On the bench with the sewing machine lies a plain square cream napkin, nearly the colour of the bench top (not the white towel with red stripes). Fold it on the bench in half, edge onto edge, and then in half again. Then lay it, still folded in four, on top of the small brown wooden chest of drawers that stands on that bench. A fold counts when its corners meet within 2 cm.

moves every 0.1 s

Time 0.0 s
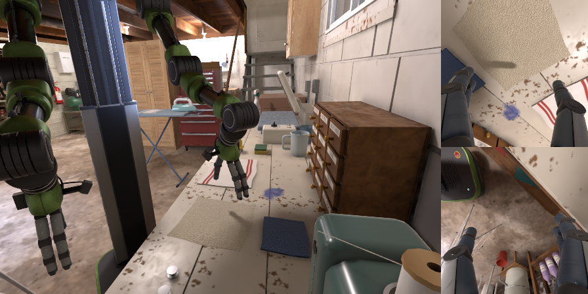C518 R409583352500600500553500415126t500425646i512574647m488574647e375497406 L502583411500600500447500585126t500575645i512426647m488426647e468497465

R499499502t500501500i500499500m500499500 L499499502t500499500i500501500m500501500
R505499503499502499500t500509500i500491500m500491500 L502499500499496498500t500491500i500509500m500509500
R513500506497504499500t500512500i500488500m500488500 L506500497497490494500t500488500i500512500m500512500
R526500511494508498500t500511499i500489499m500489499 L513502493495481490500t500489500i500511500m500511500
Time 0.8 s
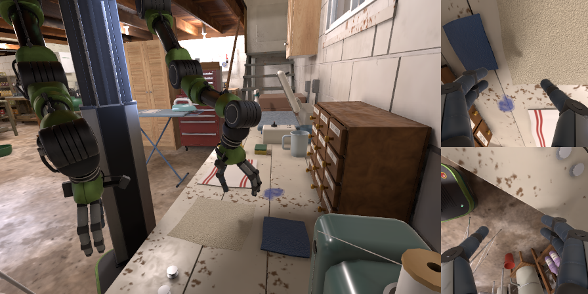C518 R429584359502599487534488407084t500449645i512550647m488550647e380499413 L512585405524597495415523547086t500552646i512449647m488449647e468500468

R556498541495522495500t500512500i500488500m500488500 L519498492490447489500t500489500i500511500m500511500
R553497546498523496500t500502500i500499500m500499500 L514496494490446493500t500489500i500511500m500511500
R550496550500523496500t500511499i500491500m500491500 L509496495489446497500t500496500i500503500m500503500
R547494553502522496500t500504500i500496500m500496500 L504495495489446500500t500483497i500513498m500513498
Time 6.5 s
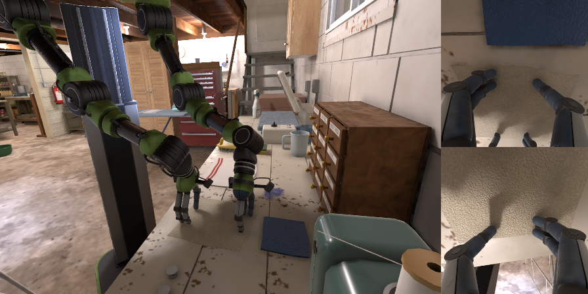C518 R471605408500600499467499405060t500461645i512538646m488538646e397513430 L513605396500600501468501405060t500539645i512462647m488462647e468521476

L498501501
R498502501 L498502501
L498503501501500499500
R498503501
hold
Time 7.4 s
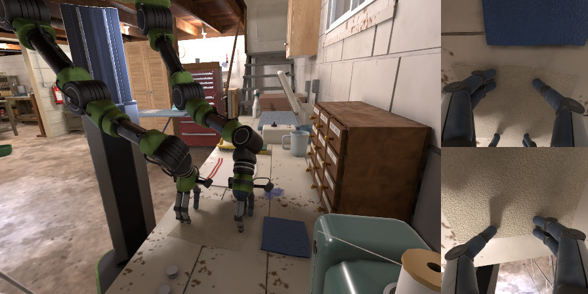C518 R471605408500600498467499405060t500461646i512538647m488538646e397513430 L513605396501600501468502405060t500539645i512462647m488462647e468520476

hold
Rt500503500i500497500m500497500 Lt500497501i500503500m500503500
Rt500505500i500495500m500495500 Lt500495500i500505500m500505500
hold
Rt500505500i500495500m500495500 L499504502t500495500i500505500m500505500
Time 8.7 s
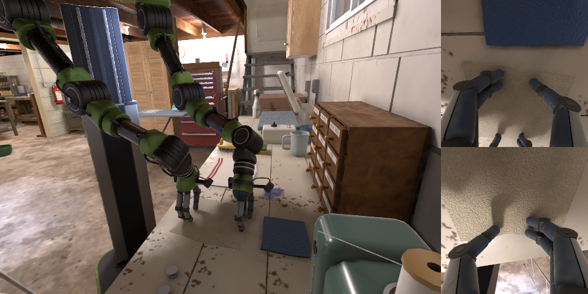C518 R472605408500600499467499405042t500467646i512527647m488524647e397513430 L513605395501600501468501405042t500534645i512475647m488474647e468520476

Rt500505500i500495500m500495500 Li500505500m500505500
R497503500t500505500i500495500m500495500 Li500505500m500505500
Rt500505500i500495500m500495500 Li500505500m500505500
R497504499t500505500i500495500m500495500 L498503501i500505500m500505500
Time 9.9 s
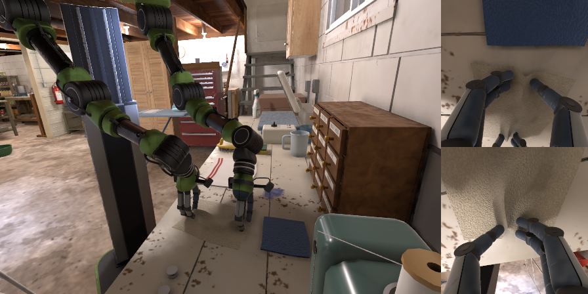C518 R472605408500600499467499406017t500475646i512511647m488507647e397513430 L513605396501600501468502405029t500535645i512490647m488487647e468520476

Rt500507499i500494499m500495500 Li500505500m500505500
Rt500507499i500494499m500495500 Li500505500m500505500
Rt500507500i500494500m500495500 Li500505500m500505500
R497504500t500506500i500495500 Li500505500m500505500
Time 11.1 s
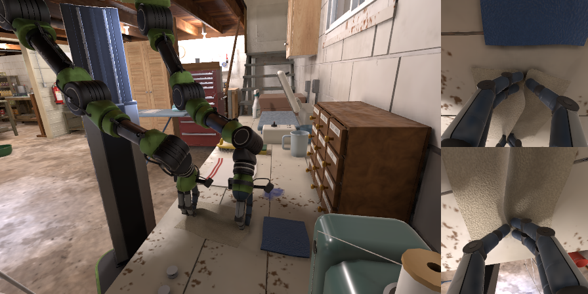C518 R472605408500600499467499405000t500485647i512502647m488502647e397513430 L513605395501600501468501405005t500526644i512506644m488502644e468520476

Rt500511495i500492496m500492496 L499503503t500493499m500504499
R496503500t500514494i500490495m500490495 Lm500504499
L499503502m500504499
Lt500496499
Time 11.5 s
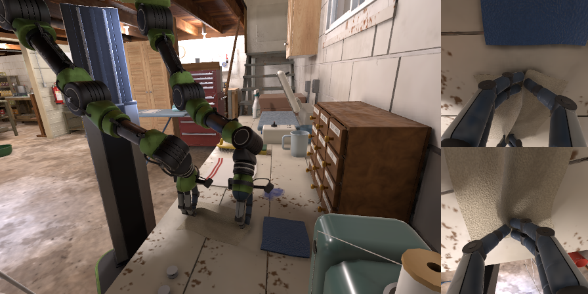C518 R471605408500600498467499406000t500486646i512501647m488500646e396513430 L513606395501600501467501405000t500523643i512507643m488505643e468520476

R497504501 L499504502m500503499
R497504501
L499503502t500496500
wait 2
L499504502m500503499
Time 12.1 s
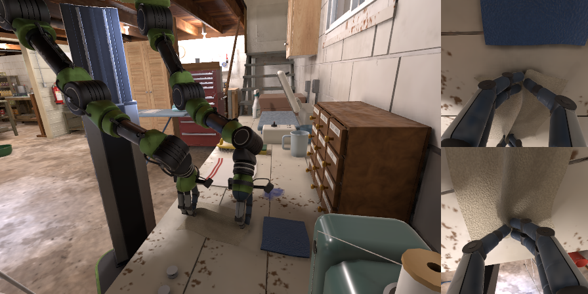C518 R471605408500600498467499406000t500486646i512501647m488500646e397513430 L513606395501600501467501405000t500523643i512507643m488505644e468520476

Lt500495499
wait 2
R493499500 L496498502
R489493499 L492492502501499500500
R483483499500499500500 L486482502
R479473498 L481471501500499500500
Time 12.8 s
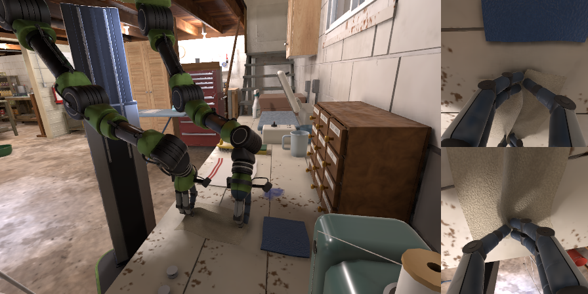C518 R469603407500600498468498405000t500486646i512501647m488500646e392518432 L511604396501600502468502405000t500522643i512506644m488505644e466523478

R473466497500498500500 L475464500499498500500
R468464495500498499500 L471462498
R465466492499498498500 L468464495500498500500
R463469489499498498500 L466468492500498500500
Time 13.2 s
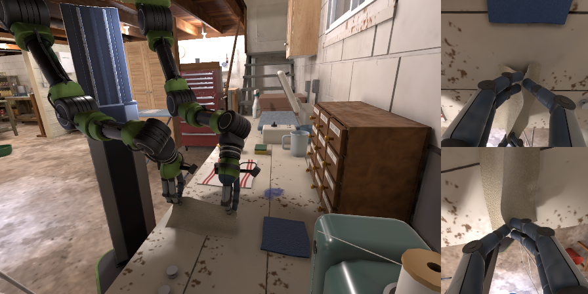C518 R460592406502600498470499405000t500486646i512501647m488500646e381526436 L502592395501600501470501405000t500522643i512506644m488505644e459528483

R464473487498498498500 L466472491500498500500
R466476488498498498500 L468476491500498500500
R472481491498498498500 L473481493
R478485494499499498500 L479485494
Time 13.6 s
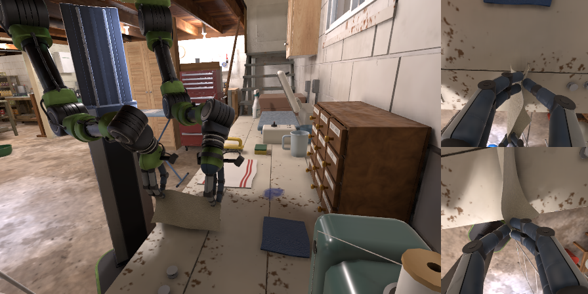C518 R449583402505600496472497404000t500486646i512501647m488500646e371531439 L491583392501600501472501404000t500522643i512506644m488505644e453530485

R487491496 L488491497500499501500
hold
hold
hold
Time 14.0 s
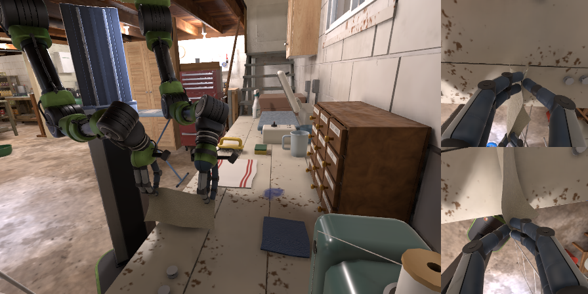C518 R446581401506600496472497404000t500486646i512501647m488500646e369532439 L488581391500600501472501404000t500522643i512506644m488505644e452530484

hold
hold
hold
hold
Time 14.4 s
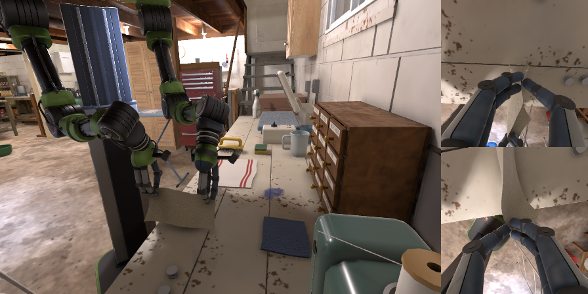C518 R446581401506600496472497404000t500486646i512501647m488500646e369532439 L489581392500600501472501404000t500522643i512506644m488505644e452530484

R499500501
L500500501
hold
hold
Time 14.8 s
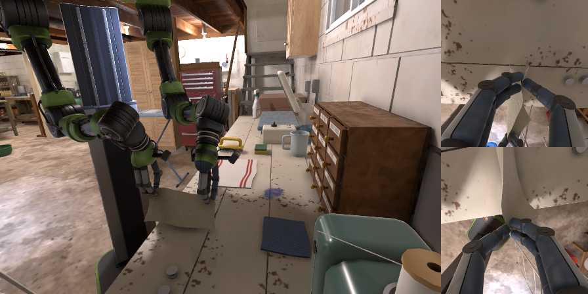C518 R446581401506600496472497404000t500486646i512501647m488500646e369532439 L489581392500600501472501404000t500522643i512506644m488505644e453530484

hold
hold
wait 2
R498503505500500501500 L498503504
R498506509499499503500 L496506508498500500500
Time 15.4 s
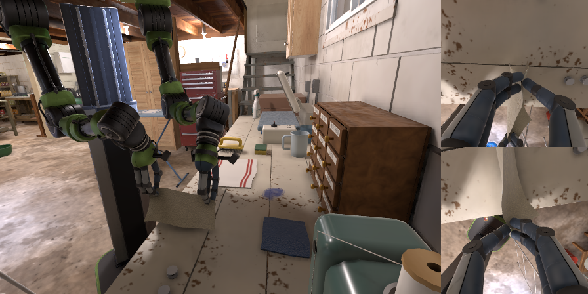C518 R446582402505600496472497404000t500486646i512501647m488500646e369532440 L488582392500600501472501404000t500522643i512506644m488505644e452530485

R497511516498499505500 L496510516496499500500
R498512522496499506500 L497512522493499501500
R501513530492500506500 L499513529490499502500
R503512535487500505500 L502512534486500503500
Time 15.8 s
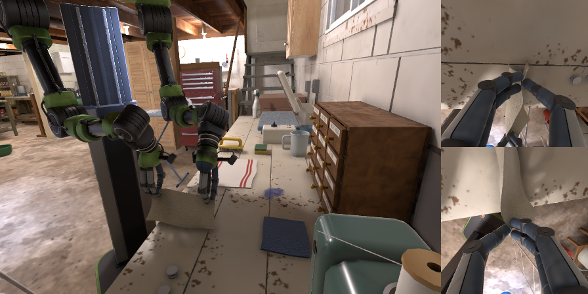C518 R446586409498599490473490404000t500486646i512501647m488500646e369533443 L488586399498600492473492404000t500522643i512506644m488505644e449534493

R505513537484500505500 L505513536483500503500
R506513536481500504500 L506514536481500504500
R505515533480500504500 L506516533480500504500
R505517529479500504500 L505518530479500504500
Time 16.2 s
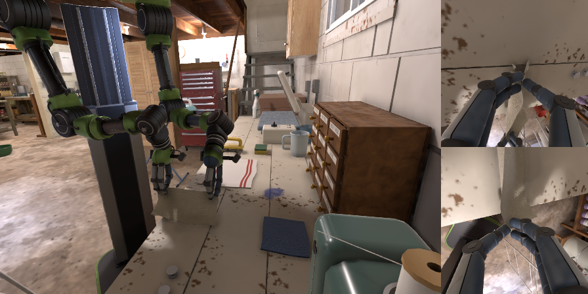C518 R448591420492594468474467409000t500486646i512501646m488499646e367535451 L490591411493595470474470408000t500522643i512506644m488505644e444538508

R504519526479500504500 L504520527479500504500
R504520525479500503500 L504521525479500504500
R503520523480500503500 L504520522480500504500
R503519521482499503500 L503519520482500504500
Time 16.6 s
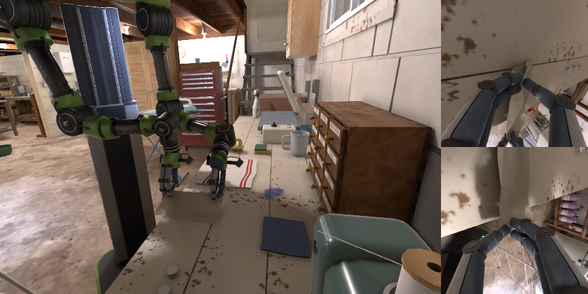C518 R450598428487583446476445420000t500485646i512501646m488499646e367535457 L492598418488585448476447419000t500522643i512506644m488505644e439539515

R502516516486499502500 L502516515485499503500
R501512512489499501500 L501512511489499502500
R500507507 L500507507
R499503503497500500500 L500503503497500500500
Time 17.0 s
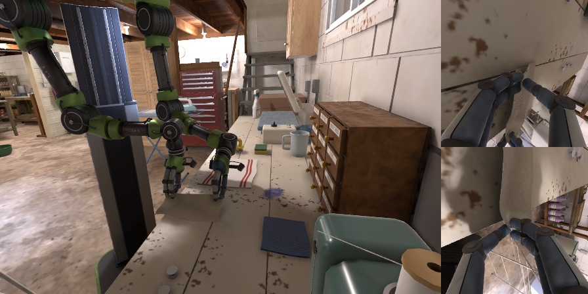C518 R451602431486576437478435427000t500485646i512501646m488499646e369535460 L493602422486577438479437425000t500522643i512506644m488505644e439539517

L499500501
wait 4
R498500500
hold
hold
Rt500511496i500495498m500496498 Lt500497500i500499500m500499500
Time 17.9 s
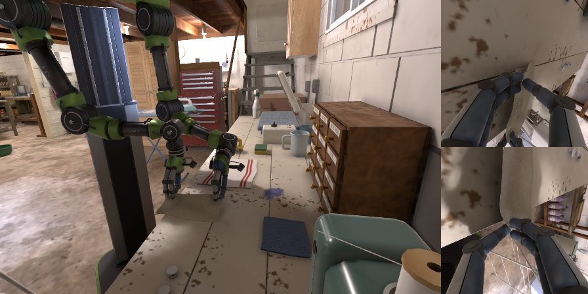C518 R450602431486576436478435427000t500485646i512501646m488499646e369535460 L493602422486577438478437426000t500522643i512506644m488505644e439539517

Rt500498498i500510500m500512501 Lt500502501i500485503m500485503
Rt500485500i500527501m500524501 Lt500508502i500472503m500472503
Rt500479500i500531500m500528501 Lt500510502i500469502m500470502
Ri500528499m500529499 Li500476500m500477500
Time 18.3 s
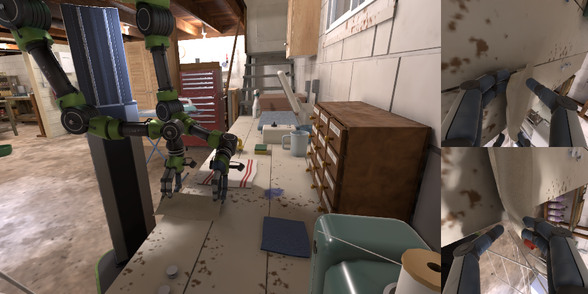C518 R450602431486576436478435427037t500470646i512526647m488522647e369535460 L493602422486577438478436426034t500529645i512479647m488479647e439539517

hold
Ri500506500m500508500 Li500494500
Rt500497500i500500501 Lm500495501
Rt500497500 Li500497501m500495501
Ri500498500m500499500 Lm500495501
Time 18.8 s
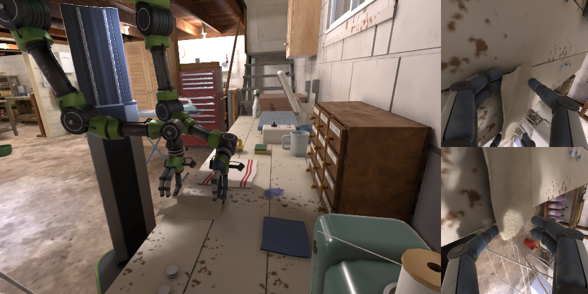C518 R450602431486576436478435427053t500465645i512535647m488535647e369535460 L493601422486577438478436426043t500531646i512471646m488472646e439539517

R500499501 L499500502i500496501m500494501
R500499503t500498500 L500500504m500494501
R501498506 L500499506m500493501
R501496509 L501497509i500496501
R502493512502500500500 L501494512502500500500i500496500
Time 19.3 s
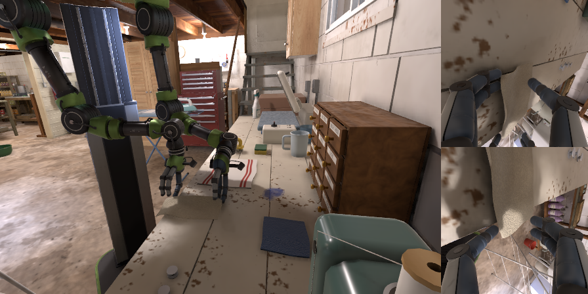C518 R451601433486576436478435427053t500464645i512534647m488534647e369535460 L493601423486577438478437426045t500531646i512470647m488470647e438539517

R502489514504501499500 L502490514504500499500m500494501
R502484514509501498500 L502487513506500498500i500500499
R501479512514500497500t500501500 L501486509507500498500i500502500m500502500
R500476514522499495500 L500486507509500498500i500502500m500504499
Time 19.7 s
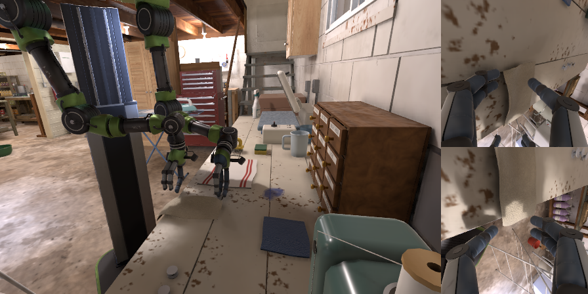C518 R452597438487581443477442422054t500463645i512534647m488534647e369535460 L494598427487581442477441422048t500531646i512468647m488465647e436539519

R501476520531497491500 L499484506511500498500m500504499
R502484531539495485500t500501500 L501481507512500498500
R503497542544494478500 L502478509513500498500
R504505547546498471500 L505478512512499498500m500501500
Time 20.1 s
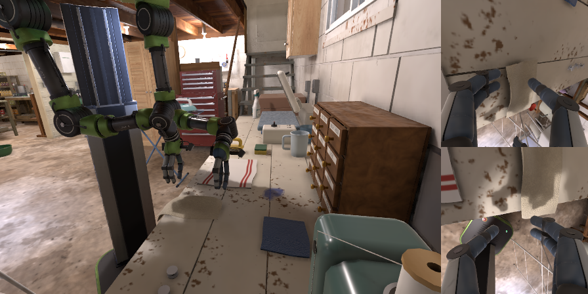C518 R454592448504598480475482405052t500465645i512534647m488534647e362537458 L495592430489588454476453415046t500531646i512469647m488469646e435539520

R505504545545504466500 L507480515509499499500
R506497533543513464500 L508484518504498500500
R505489517539521465500 L510488520500498501500
R502485497536530467500 L511491519497498501500
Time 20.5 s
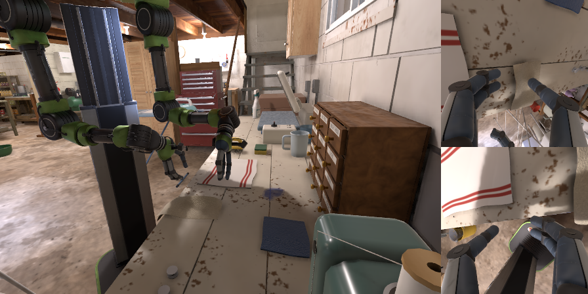C518 R457591461544587525471540413052t500465645i512534647m488534647e346539460 L498586436491591460477459412045t500531646i512469647m488469646e434539520

R498484477533537471500 L511494518496498502500
R490489459529543476500 L509496515495498501500
R481496447526546482500 L506497512496499501500
R472507442522545489500 L504498508
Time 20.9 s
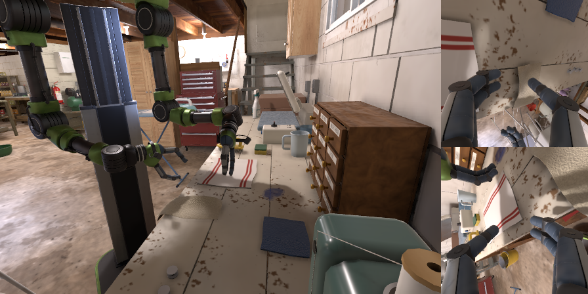C518 R456586451578558522457576451052t500465645i512534647m488534647e331539466 L502585441490589455480454414045t500531646i512469647m488469646e434539520

R465516442519543494500
R461525447517539499500
R457531452515536502500
R460536461513530504500 L499499500
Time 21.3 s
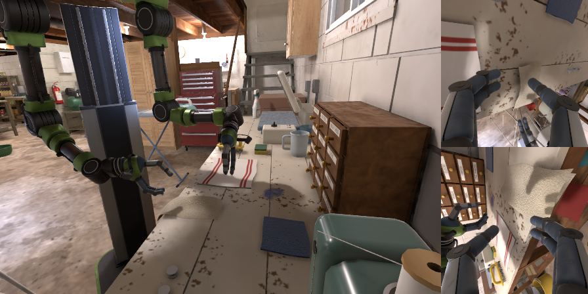C518 R444592432585552496448585491052t500465645i512534647m488534647e322537473 L502585442490588454480453414045t500531646i512469647m488469646e434539520

R468539471510524505500
R480538480507516504500
R490533488504510503500
R497523494
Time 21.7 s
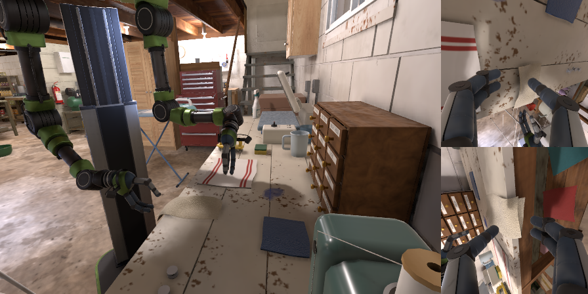C518 R435604424581557483445582511052t500465645i512534647m488534647e322537474 L502584441490588454480453414045t500531646i512469647m488469646e434539520

R499513498
hold
hold
hold
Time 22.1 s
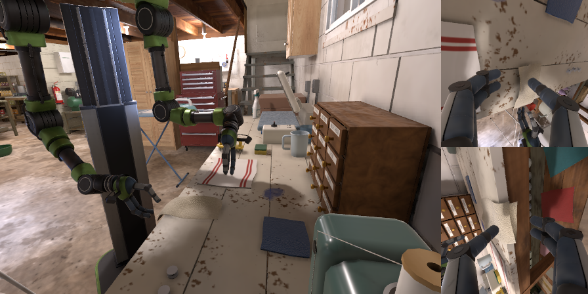C518 R435608423580557482444582513052t500465645i512534647m488534647e324537472 L502584441490588455480453414045t500531646i512469647m488469646e434539520

hold
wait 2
R500499501
R501499501
hold
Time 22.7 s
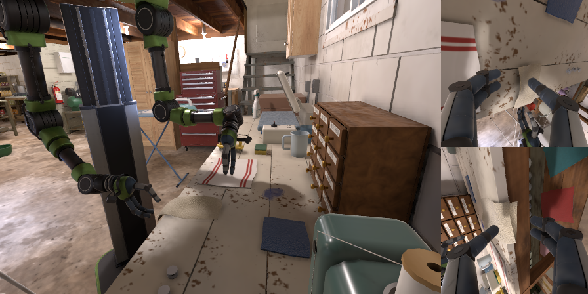C518 R436608423580557482444582513052t500465645i512534647m488534647e323537472 L502584441490588455480453414045t500531646i512469647m488469646e434539520

hold
hold
R502501500t500499500i500501500m500501500 L497501497499500500500t500495500i500504500m500504500
R506503500 L495503493498500501500t500488500i500512500m500512500
R512506499 L492506487497500501500t500488500i500512500m500512500
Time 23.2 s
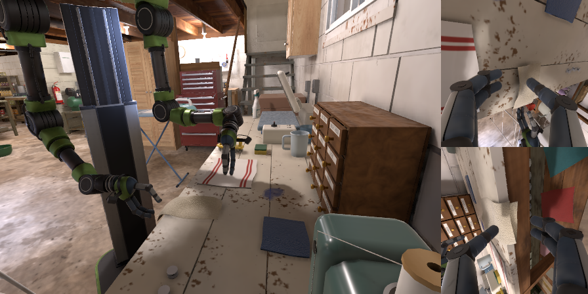C518 R437608423580557482444582513053t500464645i512535647m488535647e324538472 L502585440490588454480453414036t500526646i512473647m488473647e434539520

R518507498t500499500 L489508482496500501500t500487500i500512500m500512500
R522507497 L487510477495500501500t500498500i500502500m500501500
R525504496 L485512475494500501500t500495498i500504499m500504499
R524502496 L486511475494500501500t500496500i500506500m500505500
